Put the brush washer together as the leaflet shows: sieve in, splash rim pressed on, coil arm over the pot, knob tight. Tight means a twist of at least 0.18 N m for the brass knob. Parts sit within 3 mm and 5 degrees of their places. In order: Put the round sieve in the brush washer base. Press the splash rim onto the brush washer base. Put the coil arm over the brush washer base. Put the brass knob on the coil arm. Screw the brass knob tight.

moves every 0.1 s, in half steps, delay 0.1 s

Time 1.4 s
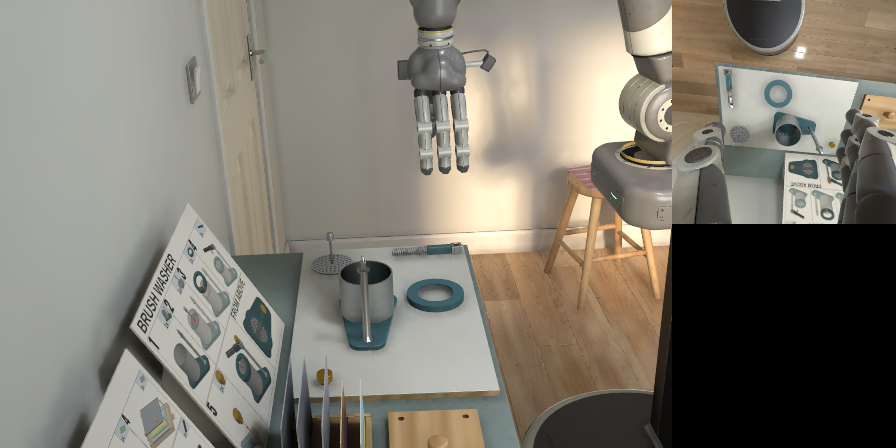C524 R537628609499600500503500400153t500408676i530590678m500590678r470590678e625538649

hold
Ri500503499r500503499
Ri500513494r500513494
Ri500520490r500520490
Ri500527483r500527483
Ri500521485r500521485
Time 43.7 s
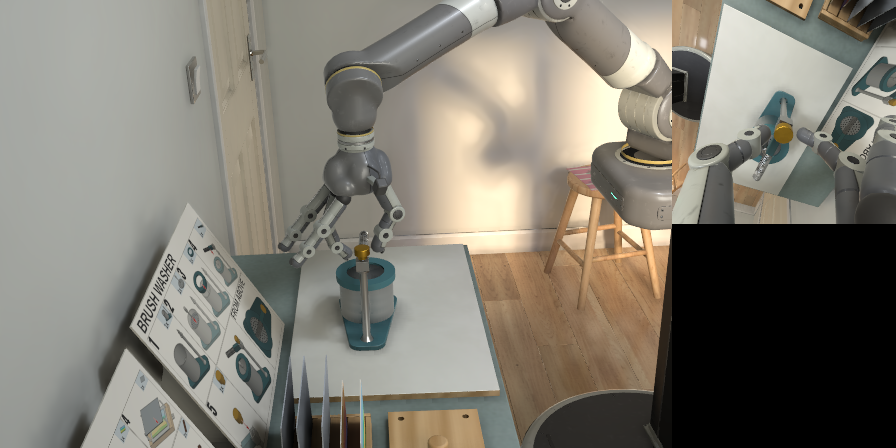C524 R501660577499600500409499458035t500470676i530622659m500528678r470625657e585566624

R501500502500400500500
R501500502502400499500
R500500500502402499500
R499502498500402500500
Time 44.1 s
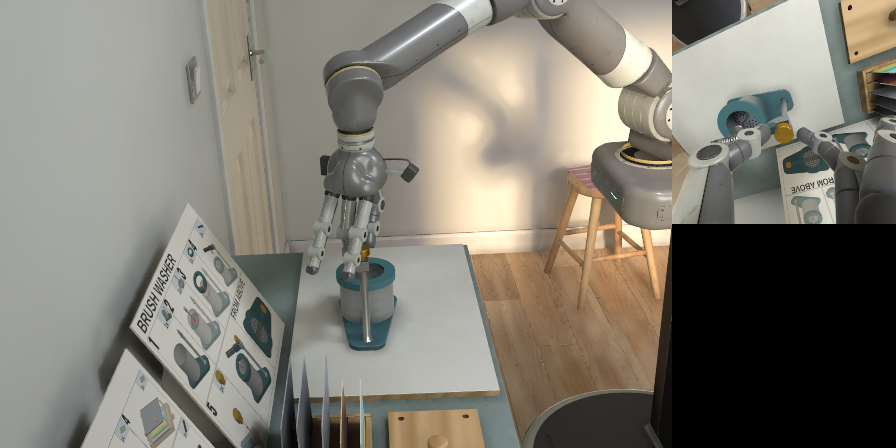C524 R501660578499600500467500406035t500470676i530622659m500528678r470625657e582567628

R500500500500402500500
R501498502500402500500
R500500500500408500500t500505500i500502498m500496500
R498500501500418500500
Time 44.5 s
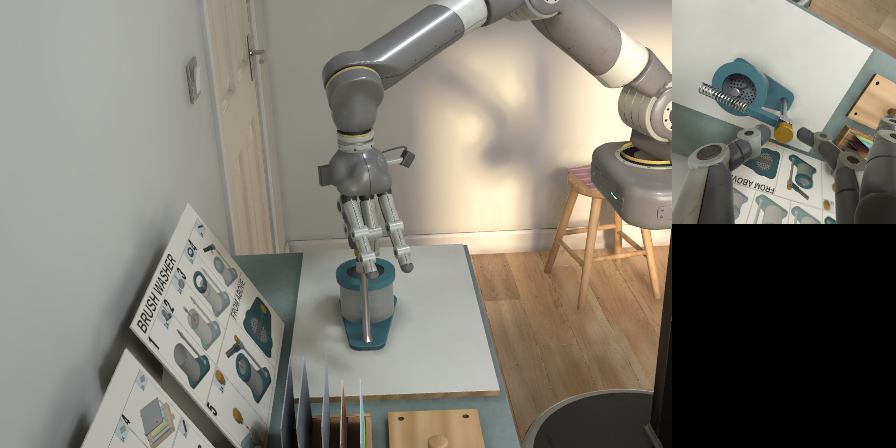C524 R501660577499600500542500409035t500470676i530622659m500528678r470625657e580568632

R500500500500440500500m500496500
R501502502500474500500t500504500i500503497m500496500
R500504500500498500500t500504500m500496500
R500502500500510500500t500499500m500496500
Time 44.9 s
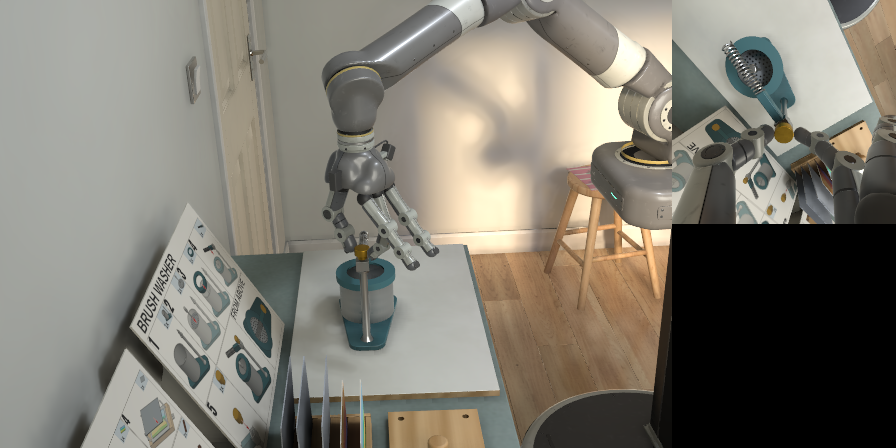C524 R501660578500600499577500437025t500475676i530621660m500523678r470625657e579568634

R500500500500528500500t500504499i500503497m500494498r500499501
R500500500500548500500t500513495i500500499m500480492r500494505
R499500498500568500500t500522491i500497503m500469485r500493506
R498500501500586500500t500523490i500494505m500467484r500492506
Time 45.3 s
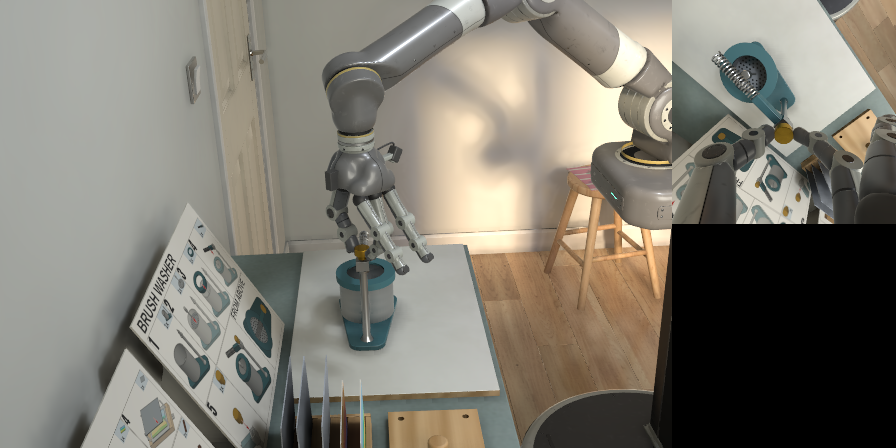C524 R501660578499600499562500422022t500476675i530619662m500521677r470623659e579568633

R498500501500596500500i500494504m500467484r500492506
R500498500500598500500i500493505r500492506
R500498500500598500500i500495504r500492505
R500500500500598500500i500493504r500492505
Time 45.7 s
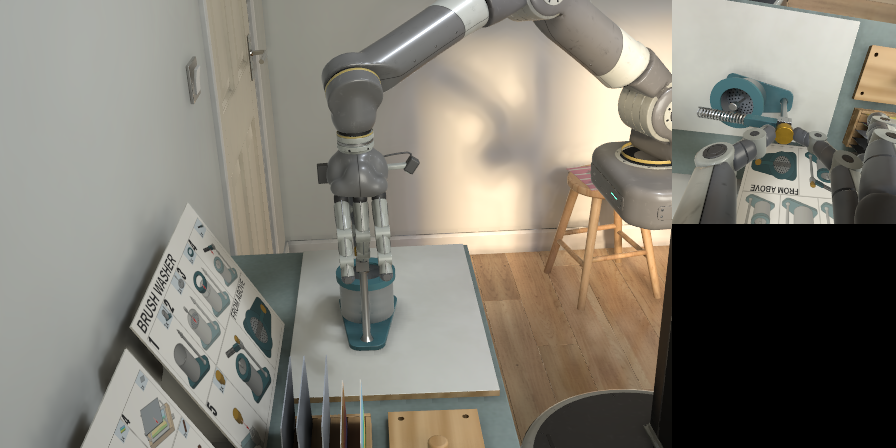C524 R501660578500600500495500400020t500477675i530611668m500520677r470613666e581567629

R500500500500598500500i500497502r500492505
R500500500500598500500r500492505
R499500498500598500500r500492504
R499498498500598500500
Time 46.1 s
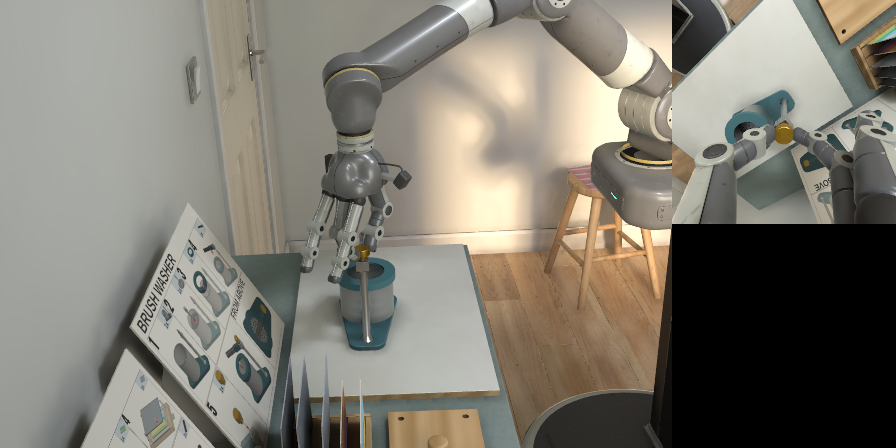C524 R501660577500600500427500432020t500477675i530604673m500520677r470603673e584567625

R499498498500598500500
R499500498500598500500r500497501
R500500497500598500500
R500500500500598500500
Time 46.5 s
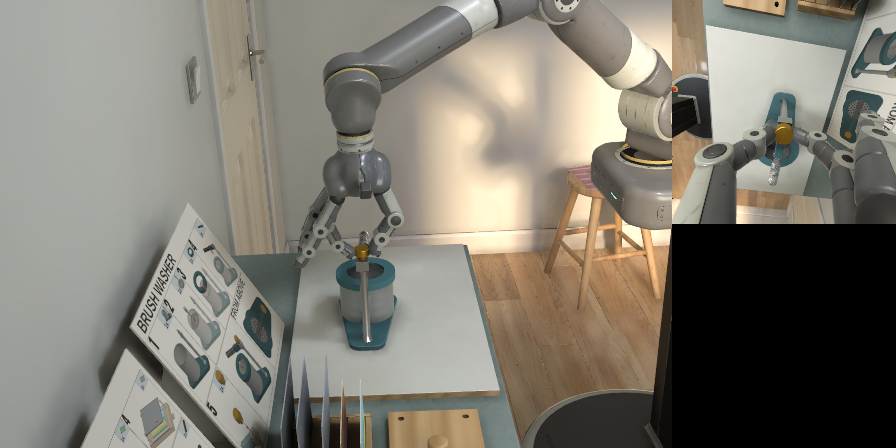C524 R501660577500600500400500502020t500477675i530605672m500520677r470597675e586567621

R500500500500598500500
R500500500500598500500
R500500500500598500500
R500500500500598500500
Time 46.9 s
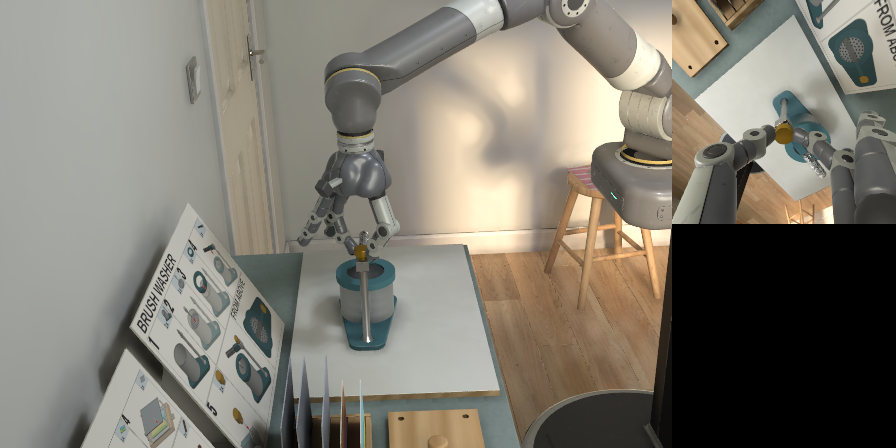C524 R501660577500600500430500571020t500477675i530605672m500520677r470595676e588567616

R500500500500598500500
R499500498500598500500
R499500498500598500500
R500498500500596500500
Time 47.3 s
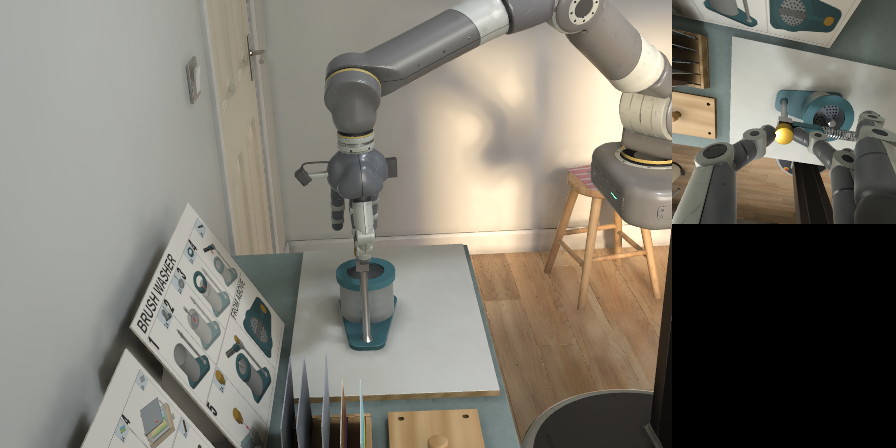C524 R501660577501600500500500600020t500477675i530605672m500520677r470595676e591568611

R500498500500598500500
R500498500500598500500
R500498500500598500500
R500500500500598500500
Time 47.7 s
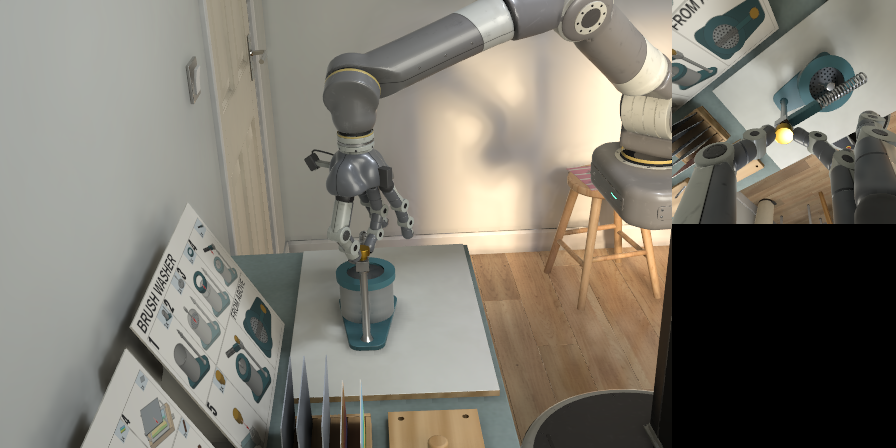C524 R500660577501600500569500572020t500477675i530605672m500520677r470595676e593570606

R500498500500574500500t500511496i500502499m500482493
R500496500500534500500t500499500i500501500m500499500
Rt500498500m500501500
Rt500497500m500502500
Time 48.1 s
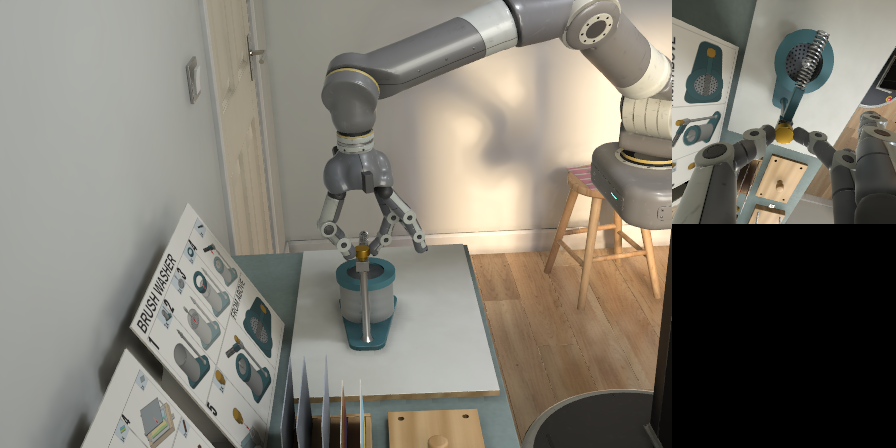C524 R500660577501600499596500527022t500477675i530606672m500521677r470595676e594572602

Rt500497500m500503500
Rt500497500i500502499r500502499
Ri500503498m500502500r500504498
Rt500498500i500509494m500502500r500515492
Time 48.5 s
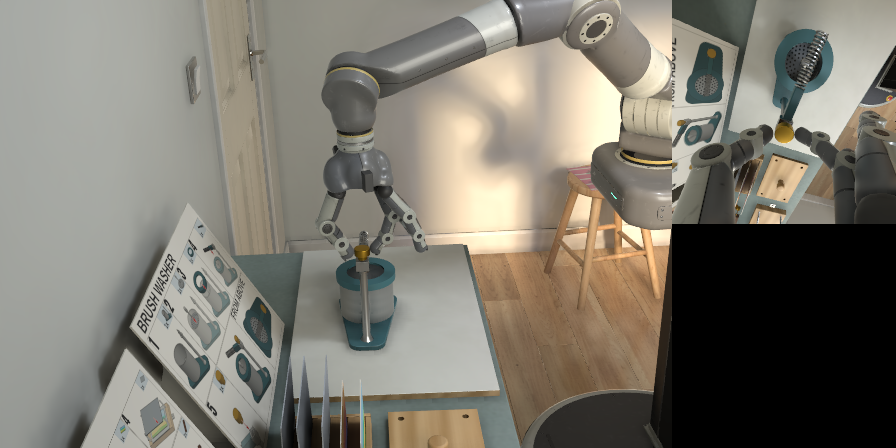C524 R500660577500600499596500527029t500473675i530605672m500525678r470596675e594572602

R500500500500492500500t500498500i500513491m500502500r500520488
R500500500500476500500i500512490m500502500r500519488
R500500500500450500500i500510492r500513491
R500500500500422500500t500499500i500509492r500509493
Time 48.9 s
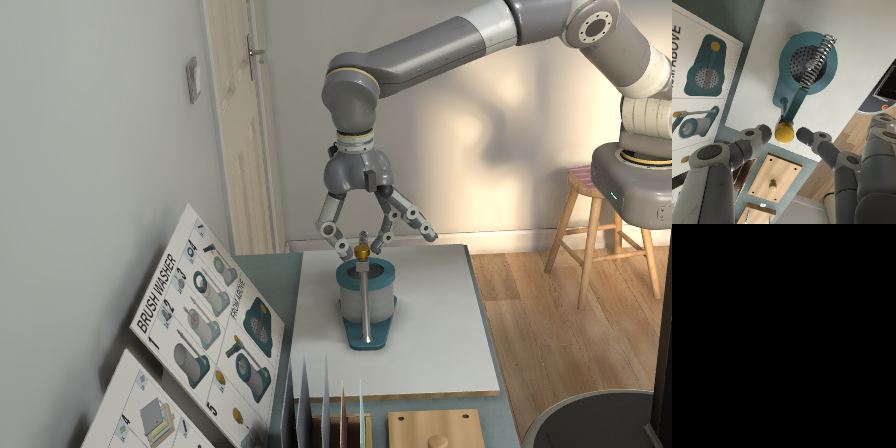C524 R500660577501600499592500540033t500471675i530616664m500527678r470617663e594572603

R500498503500404500500i500508493
R500500500500398500500r500503497
R500502500500396500500i500505496
R500500500500396500500
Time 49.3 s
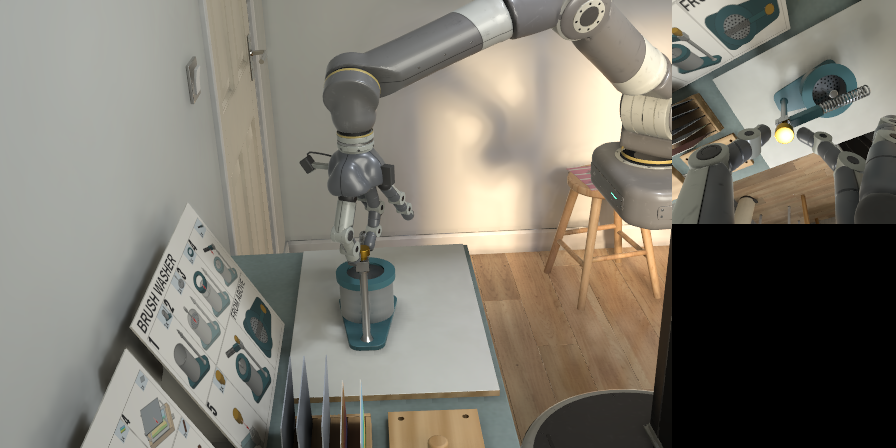C524 R500660577501600500540499592034t500470675i530622659m500528678r470624658e592569608

R500498500500398500500i500502498
R501498502500398500500
R501500502499398498500
R500500503499398498500
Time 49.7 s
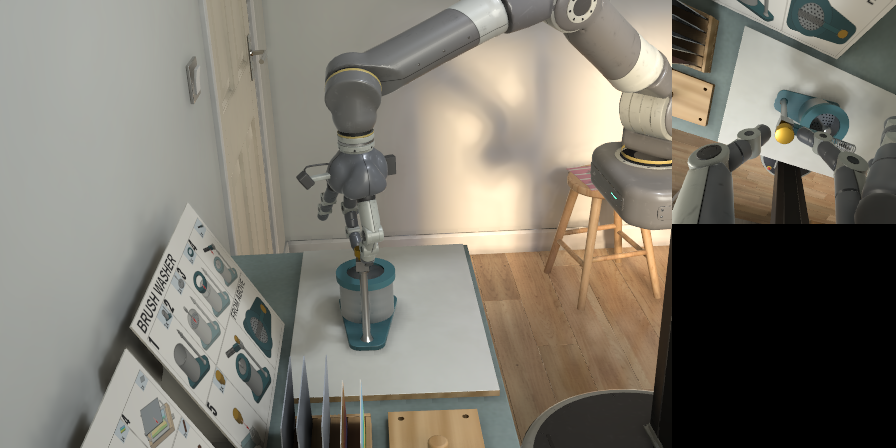C524 R501660577500600501461499592034t500470675i530625657m500528678r470624657e590568613

R498500501500398500500
R500500500500398500500
R500500500500398500500
R498498501500396500500
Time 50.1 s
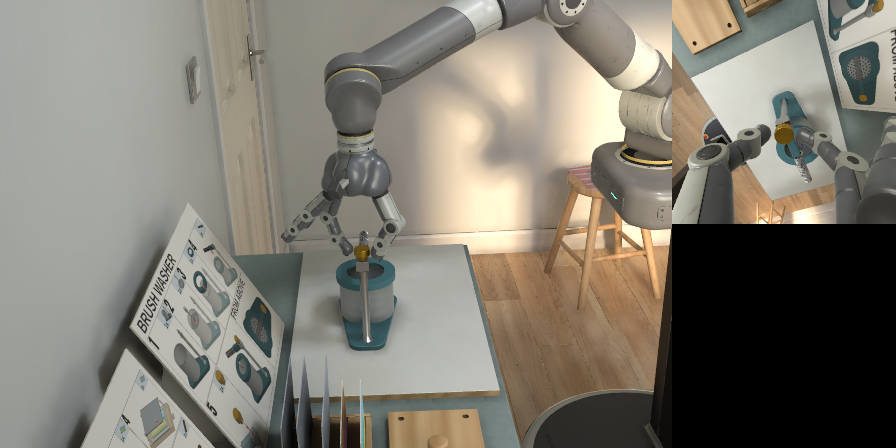C524 R501660577500600501406500535034t500470675i530625657m500528678r470624657e587567618

R501498502500398500500
R500500500500398500500
R500500500500398500500
R500500500499398498500
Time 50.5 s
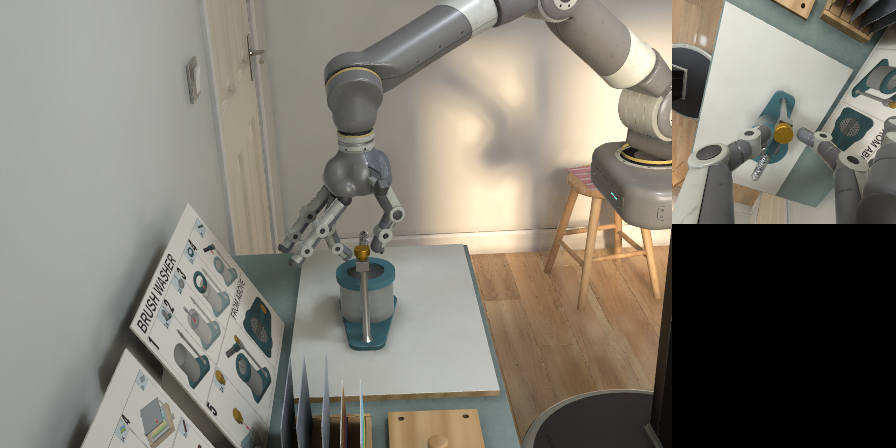C524 R501660577499600501410499457034t500470675i530625657m500528678r470624657e585566623

R501500502500396500500
R501500502500398500500
R501500502502400499500
R500500500500402500500
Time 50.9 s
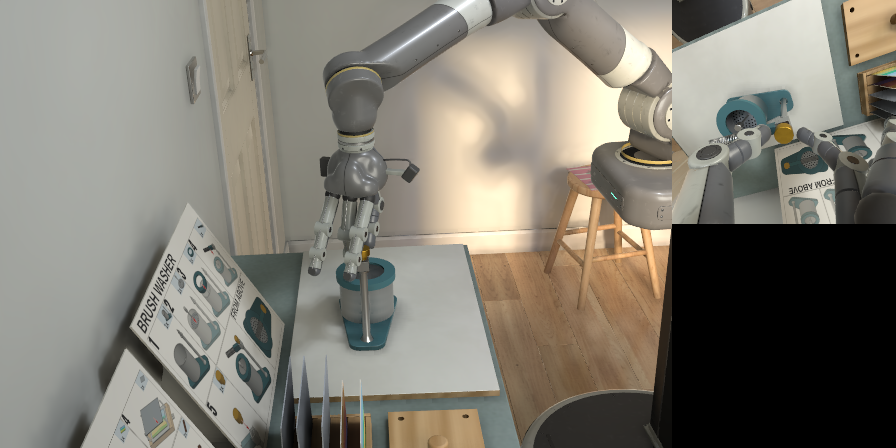C524 R501660577499600500469500405034t500470675i530625657m500528678r470624657e583567628

R499500498500402500500
R500500500500402500500
R500500500500406500500t500504500m500496500
R498500501500414500500
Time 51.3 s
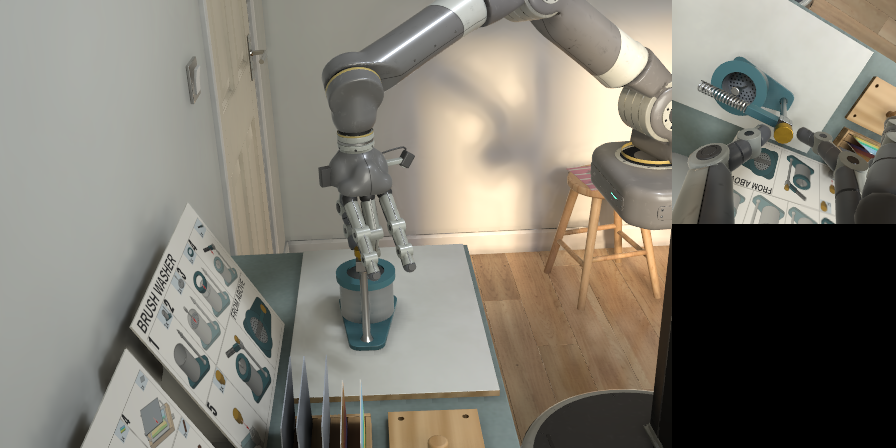C524 R501660577500600499544500410034t500470675i530625657m500528678r470624657e580568631

R500500500500434500500m500496500
R498502501500468500500t500504500m500496500
R500504500500496500500t500504500m500496500
R500502500500510500500t500504500m500501500
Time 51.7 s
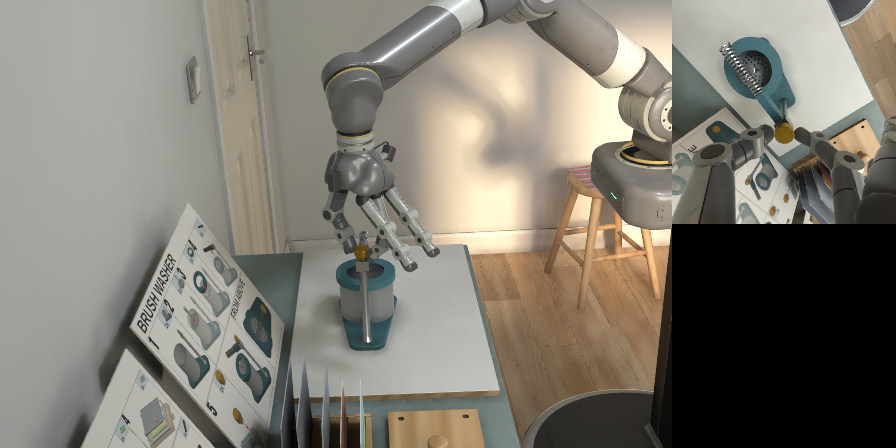C524 R500660578500600499575500434025t500475675i530625657m500523678r470624657e579569634

R500500500500522500500t500501500m500497499
R502500499500542500500t500509497i500495504m500483494r500496504
R502500499500564500500t500517493i500493506m500469487r500493506
R500500500500586500500t500522490i500493506m500466483r500493506
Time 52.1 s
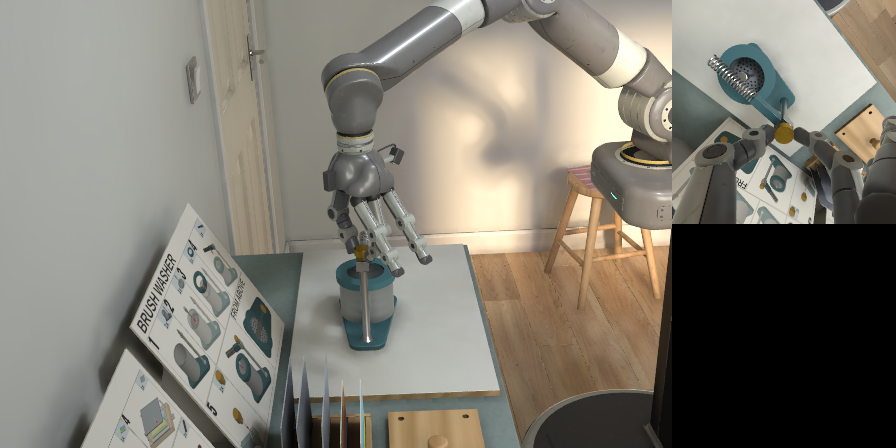C524 R501661577499600499556500417021t500476675i530622659m500521677r470623659e579568633

R501498502500598500500i500492506m500467484r500492506
R501498502500600500500t500523491i500492506m500467484r500492506
R500498500500600500500t500522491i500492506r500492506
R502498499500600500500i500492505r500492505
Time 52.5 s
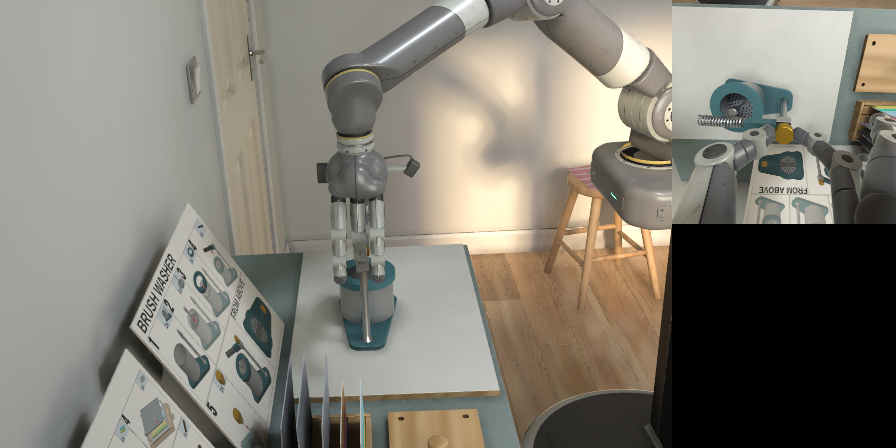C524 R501661578499600500485500401020t500477675i530613666m500520677r470613666e581567629

R502498499500600500500i500492505r500492505
R502498499500600500500i500492505r500493504
R502498499500600500500i500492504r500493504
R502496499500600500500
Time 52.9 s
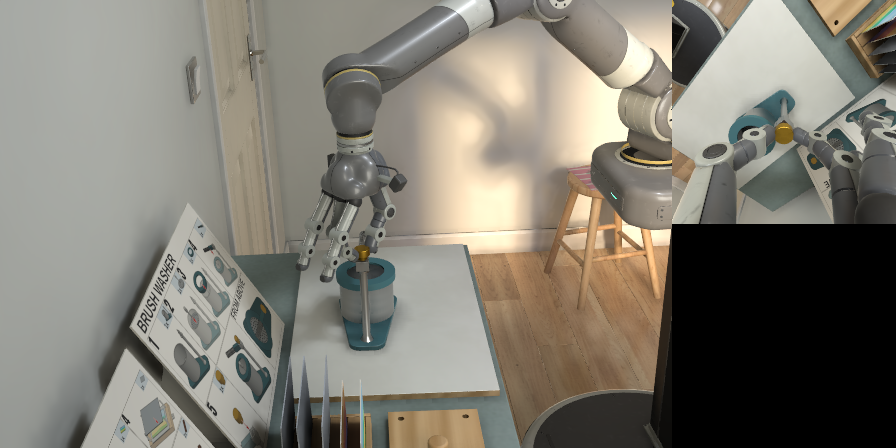C524 R501661577500600500419500441020t500477675i530603673m500520677r470604672e584567625

R502496499500600500500r500496502
R502496499500602500500i500496502r500497501
R502496499500602500500
R500498497500600500500r500497501
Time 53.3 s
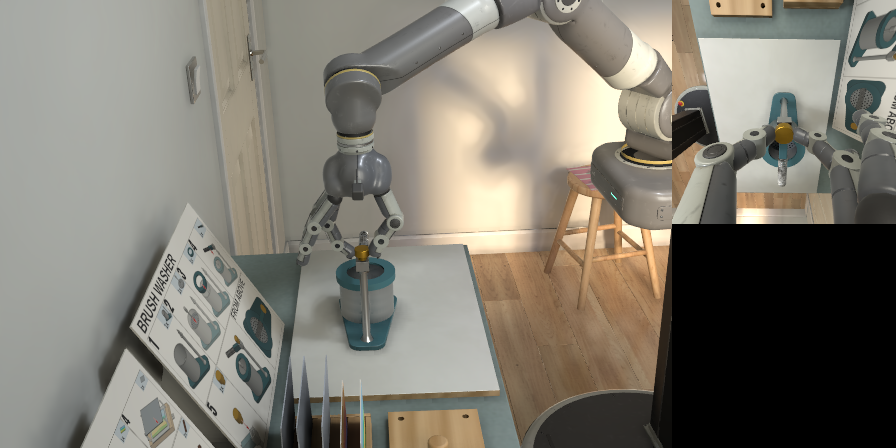C524 R501661577500600501401500517020t500477675i530597675m500520677r470598675e586567621

R500498497500600500500
R500498500500600500500i500499500r500497501
R500498500500600500500
R500498500500602500500
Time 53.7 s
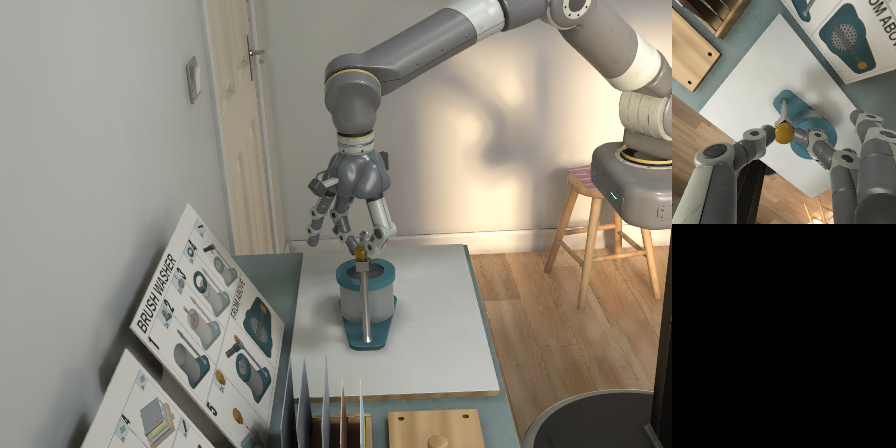C524 R501661577501600500442500582020t500477675i530595676m500520677r470595676e588567616

R500498500500604500500
R500496500500606500500
R500496500500606500500
R500498500500604500500
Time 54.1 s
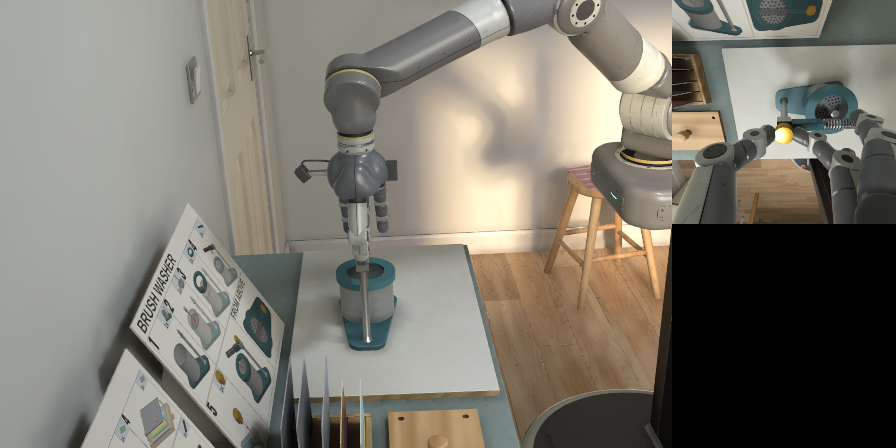C524 R501661577501600500520500598020t500477675i530594676m500520677r470594676e591568611

R498498501500606500500
R498496501501606502500
R498498501501606502500
R498496501500580500500t500512496m500482494
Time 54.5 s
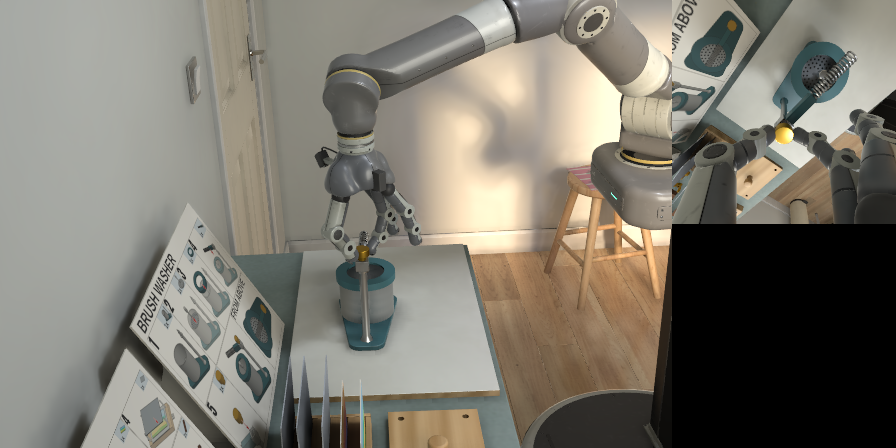C524 R500661577500600499586500551020t500477675i530594676m500520677r470594676e594570605

R498496501500536500500t500501500m500499500
R500496500t500498500m500501500
Rt500497499m500502499
Rt500496499m500502499
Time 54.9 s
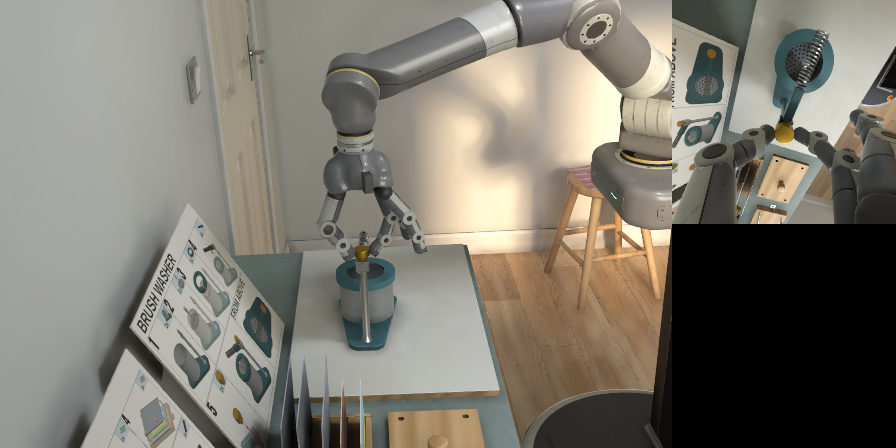C524 R500660577500600499596500527024t500475675i530594676m500523678r470594676e594572602

Rm500503500
R501500502t500498500m500502500
R501500502500492500500t500498501i500513494m500502500r500513494
R500500500500478500500t500498501i500520489m500502500r500517491
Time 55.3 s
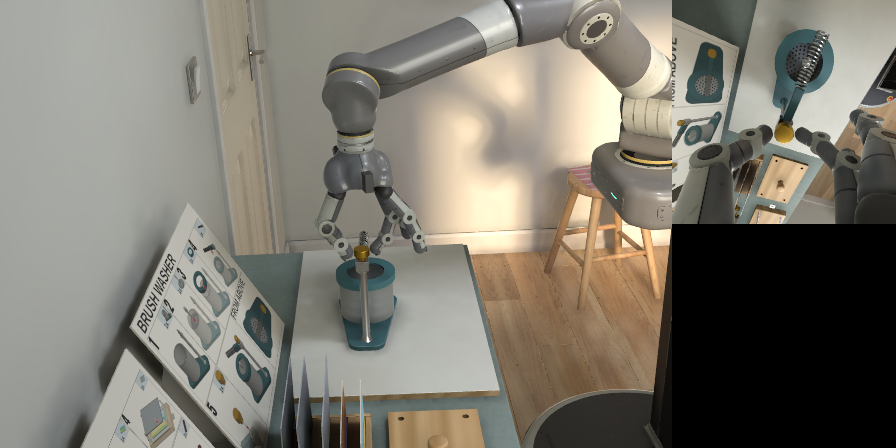C524 R500660577500600499596500528030t500472675i530595676m500526678r470595676e595572602

R498502501500452500500t500498501i500522486r500517490
R498500501500420500500i500514490r500516489
R498500501500400500500i500511492m500501500r500513490
R500500500500396500500t500499500r500509493
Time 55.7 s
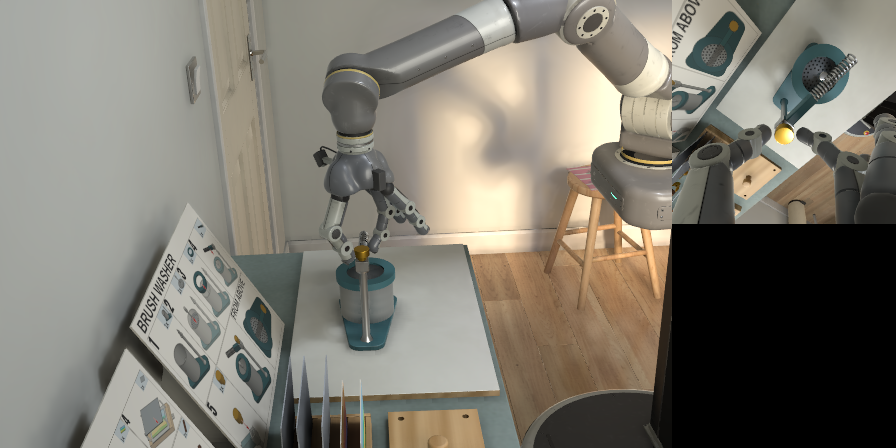C524 R500660577500600500572500569033t500471676i530619662m500527678r470617663e593571605

R500500500500398500500i500504497r500505496
R500498500500398500500i500502498
R500498500500396500500r500501499
R502500499499396498500
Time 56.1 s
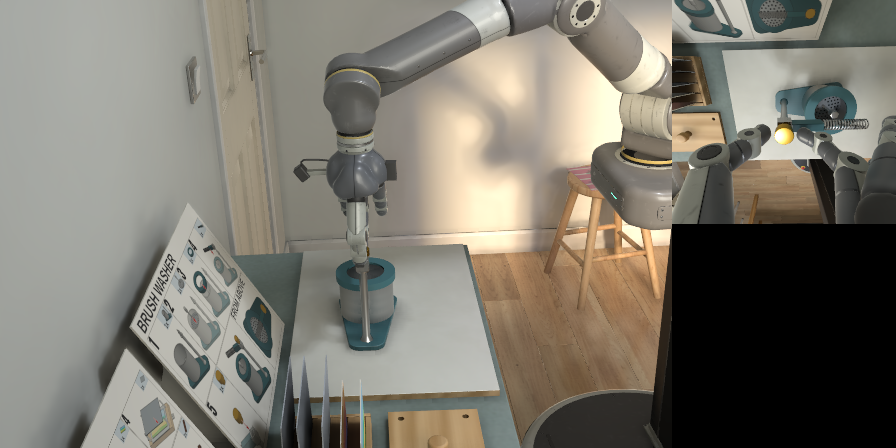C524 R500660577500600500500500600035t500470676i530624658m500528678r470624657e591568611

R500500500499398498500
R500498503500398500500
R501498502500396500500r500502498
R503500500500396500500
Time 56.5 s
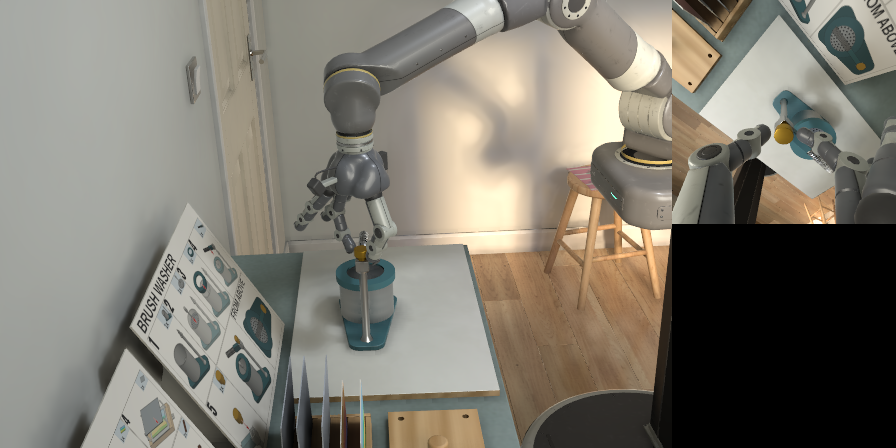C524 R501660577500600501427500569035t500470676i530625657m500528678r470623658e588567616

R500500500500396500500
R500500500500398500500
R500500500500398500500
R500500500500398500500
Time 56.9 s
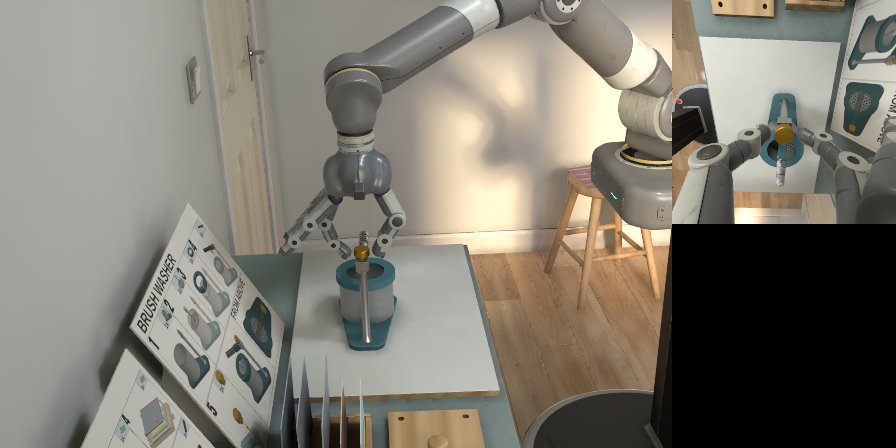C524 R501660577500600501400500494035t500470676i530625657m500528678r470623659e586567621

R500498500500398500500
R501498502500400500500
R500500503500402500500
R498500501500402500500
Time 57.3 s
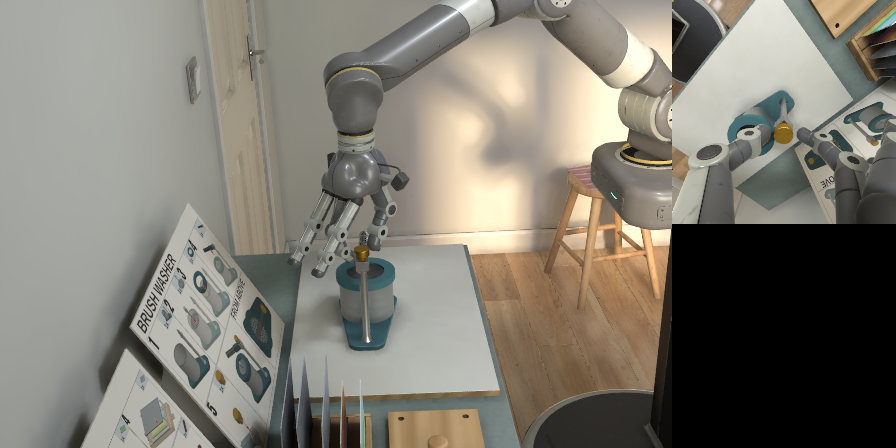C524 R501660577499600500434499425035t500470676i530625657m500528678r470623659e584567625

R500500500502402499500
R500500500502402499500
R500500500500402500500
R501500502500402500500
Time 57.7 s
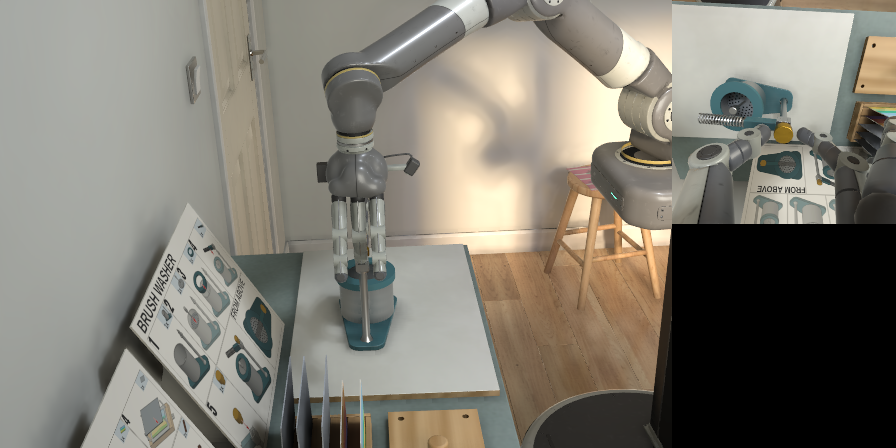C524 R501660577499600500506500400035t500470676i530625657m500528678r470623659e581568629

R501500502500404500500t500505500m500496500r500502498
R500500500500412500500
R500502500500428500500t500505500m500496500
R500502500500462500500t500505500m500496500
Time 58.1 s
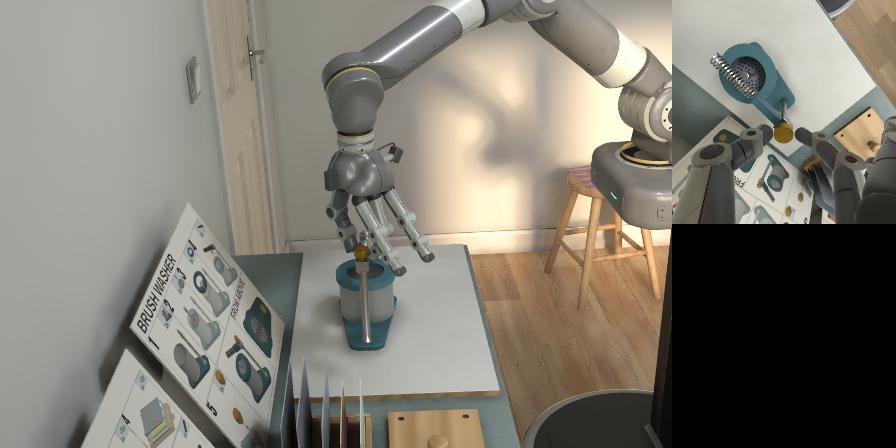C524 R501660577499600499570500428028t500474676i530625657m500525678r470622659e579568633

R500504500t500505500m500496500
R500502500500506500500t500499500m500496500
R500502500500518500500t500505498i500499501m500493498r500502498
R500502500500540500500t500514495i500494505m500480492r500499501
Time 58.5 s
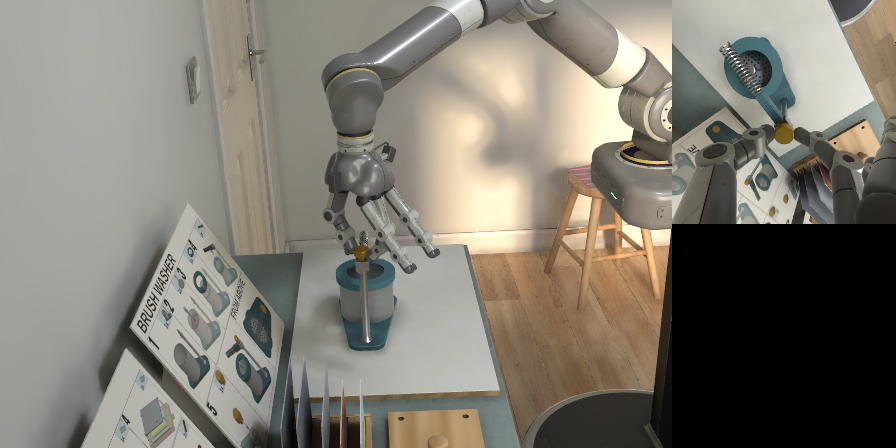C524 R501661578500600499574500433024t500475676i530625657m500522678r470622659e579569634

R500500500500562500500t500522491i500493506m500469485r500495504
R500500500500580500500t500523490i500492506m500467484r500492506
R500498500500592500500t500523490i500492506m500467484r500492506
R500498500500596500500i500492506r500492506
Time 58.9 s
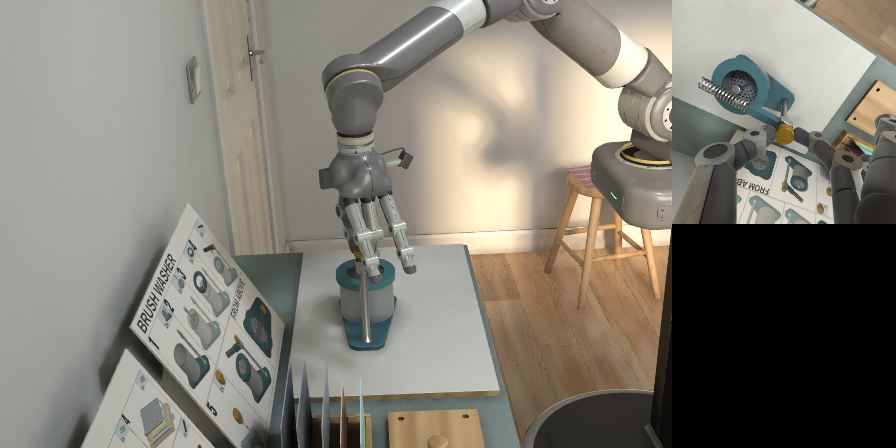C524 R501661578499600500531500405020t500478675i530617663m500521677r470615665e580568632

R500498500500598500500i500492505r500492505
R500498500500598500500i500492505r500493504
R500498500500598500500i500492505r500495503
R500498500500598500500i500492505r500494503
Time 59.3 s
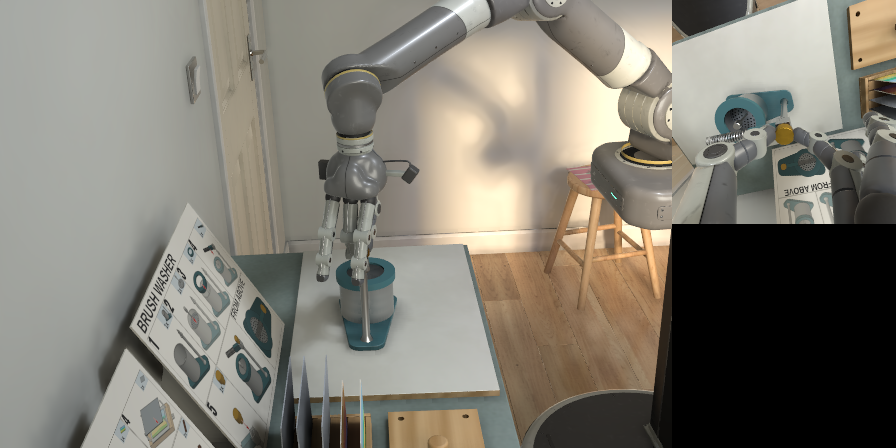C524 R501661577500600500456500410020t500478675i530607670m500521677r470606671e582567628

R500500500500598500500i500492505r500494503
R500500500501598502500
R500498500501598502500r500495502
R499498498500598500500
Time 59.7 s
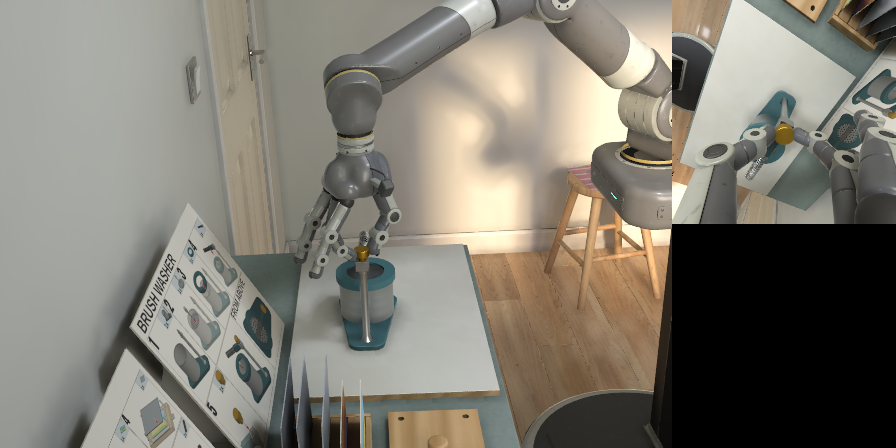C524 R501661577499600501406500466020t500478675i530599675m500521677r470600674e584567623

R497498500500598500500i500500499r500496502
R499498498500598500500
R500498500500598500500i500499500r500498501
R500498500500598500500i500497501
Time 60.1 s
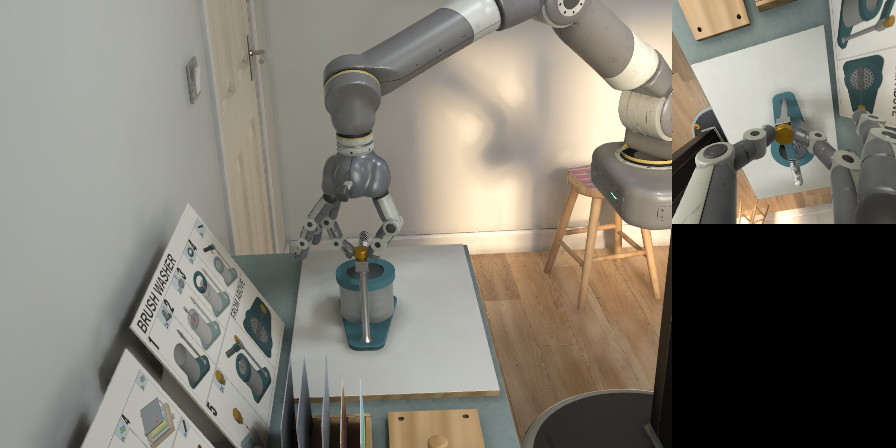C524 R501661577500600501409500541020t500478675i530598675m500521677r470595676e587567619

R500498500500598500500
R500498500500598500500
R500498500500598500500
R500498500500598500500
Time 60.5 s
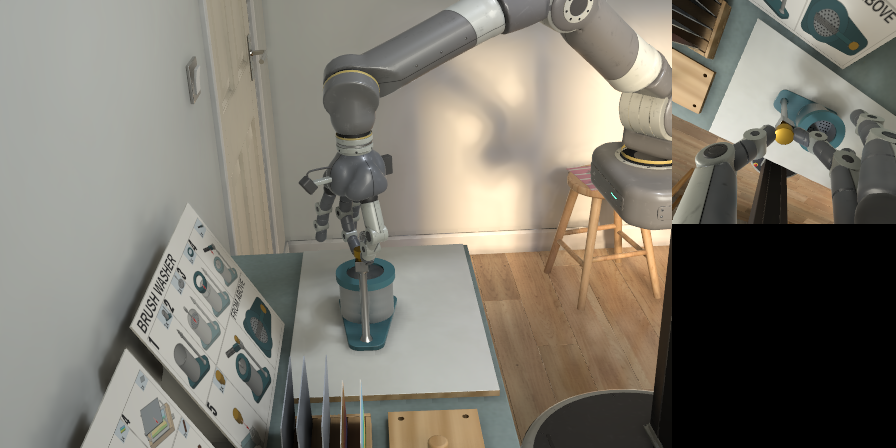C524 R500661577501600500464500593020t500478675i530595676m500521677r470595676e589568614

R500498500501596502500
R500498500501598502500
R500498500500598500500
R500498500500598500500
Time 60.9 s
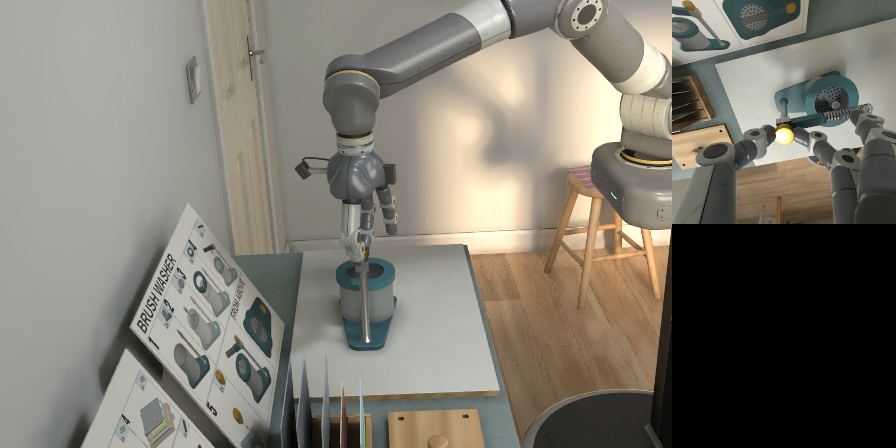C524 R500661577501600500539500592020t500478675i530595676m500521677r470595676e591569609

R500498500500598500500
R500498500500598500500
R500498500500588500500t500516494m500476490
R500498500500550500500t500505499m500492498
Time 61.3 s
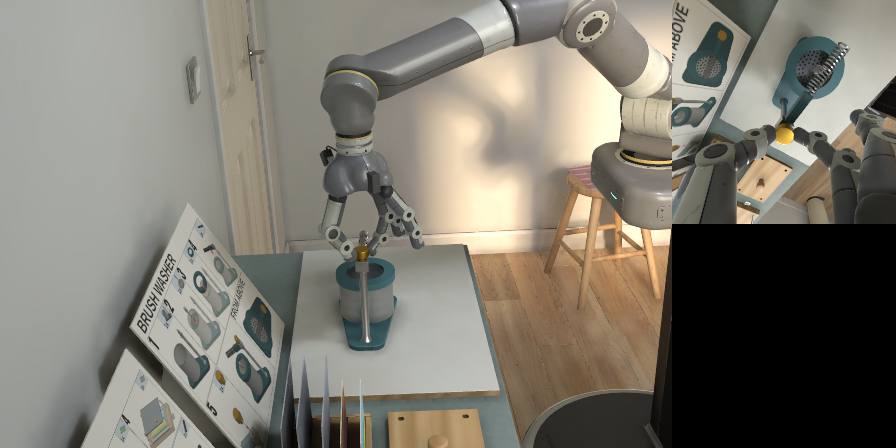C524 R500661577501600499592499540020t500478675i530595676m500521677r470595676e593572604

R500496500500514500500t500499500m500501500
Rt500498500m500502500
Rt500497499m500502499
Rt500496499m500503499
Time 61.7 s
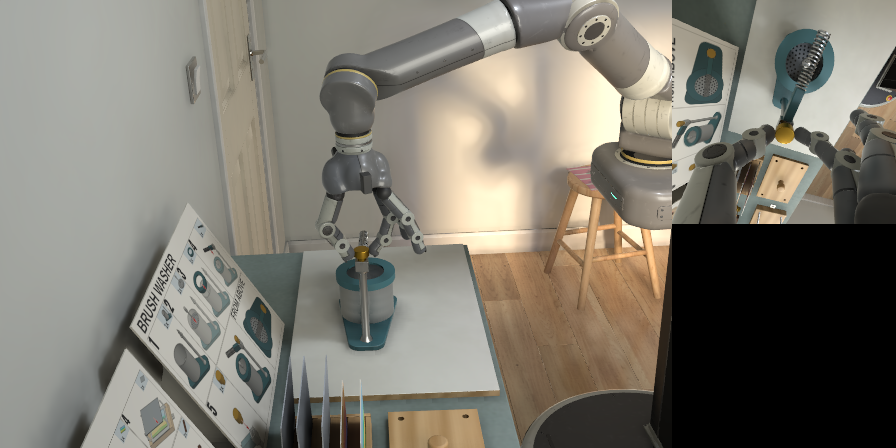C524 R500660577501600499596499527025t500476676i530595676m500524678r470595676e594573602

Rt500497500
R501500502500496500500t500497500i500509496m500502500r500509496
R501500502500484500500t500497501i500519490m500501501r500517491
R501500502500464500500i500520488m500501501r500520488
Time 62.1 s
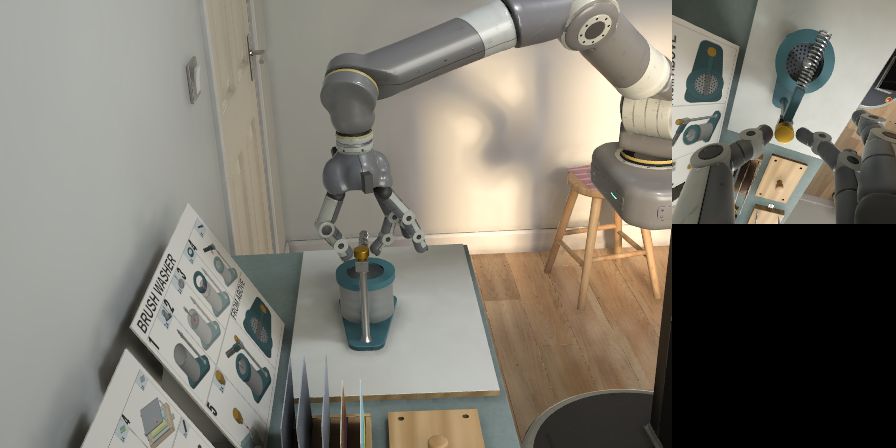C524 R500660577501600499595500530031t500472675i530600674m500526677r470600674e594572602

R500500500500432500500i500516489m500501501r500518487
R500498500500408500500i500512491r500513490
R500498500498398501500t500499500i500508493r500508493
R498500501498398501500r500505496
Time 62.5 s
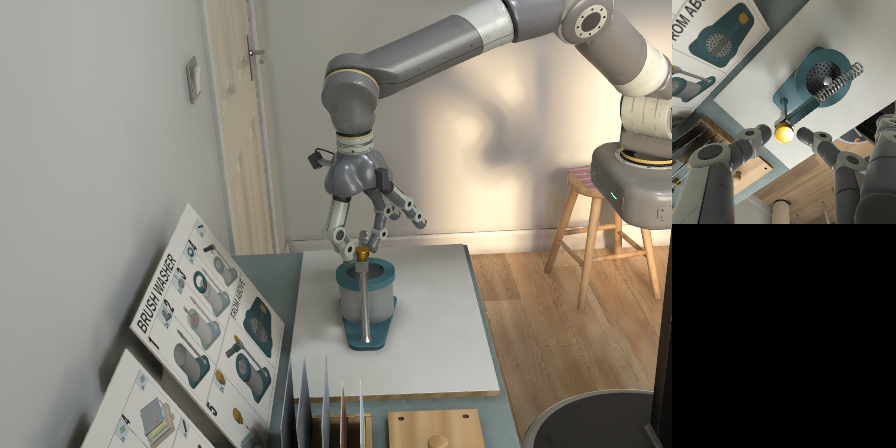C524 R500660577501600500564500577034t500471676i530621660m500528678r470621660e593571606

R500500500500398500500i500502498
R500498500500398500500
R500498500500398500500i500501499
R501500502500398500500
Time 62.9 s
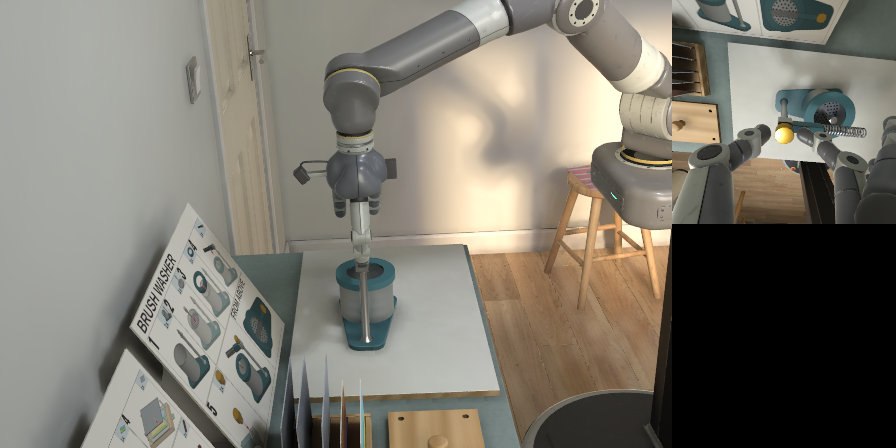C524 R500660577500600500488500599035t500470676i530624657m500528678r470625657e590568611

R501500502500398500500
R500500500499398498500
R500498500499398498500
R500500500500398500500
